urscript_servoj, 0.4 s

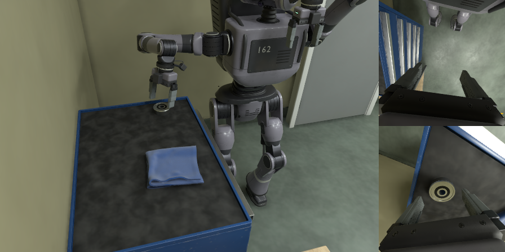R joints 97 118 -80 131 -94 99 -114, 228 -516 1012, 12 -18 -98, 82 57 0, 94. L joints 141 5 -97 75 140 -100 72, 341 -7 1243, 0 0 -100, 0 100 0, 94. Torso joints 375. Camera 1252 -670 1620, -79 21 -58, 25 97 0
servoj([1.6906, 2.0639, -1.4020, 2.2799, -1.6368, 1.7344, -1.9958]) # right
rq_move(0) # right
servoj([2.4555, 0.0799, -1.7000, 1.3082, 2.4382, -1.7513, 1.2516]) # left
rq_move(0) # left
set_torso([0.375])

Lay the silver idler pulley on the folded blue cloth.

servoj([1.6753, 2.0732, -1.4338, 2.2868, -1.6600, 1.6955, -2.0037]) # right
servoj([2.4548, 0.0799, -1.7005, 1.3089, 2.4377, -1.7505, 1.2521]) # left
